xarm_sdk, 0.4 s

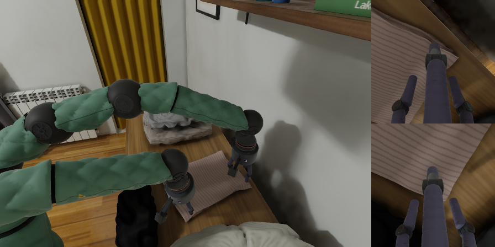R 425 461 56, -2 22 -98, 88 47 9, 59. L 542 666 65, 1 9 -100, 91 41 4, 60. Camera 632 164 645, -44 67 -59, 85 53 -3
right.set_servo_cartesian([425.4, 460.9, 55.6, 174.9, -11.7, 119.3])
right.set_gripper_position(493)
left.set_servo_cartesian([541.9, 666.1, 64.9, 177.4, -4.7, 114.7])
left.set_gripper_position(496)

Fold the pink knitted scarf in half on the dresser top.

right.set_servo_cartesian([431.3, 451.5, 37.2, 175.0, -11.6, 119.3])
right.set_gripper_position(560)
left.set_servo_cartesian([537.9, 641.4, 39.1, 182.7, -5.2, 118.6])
left.set_gripper_position(530)
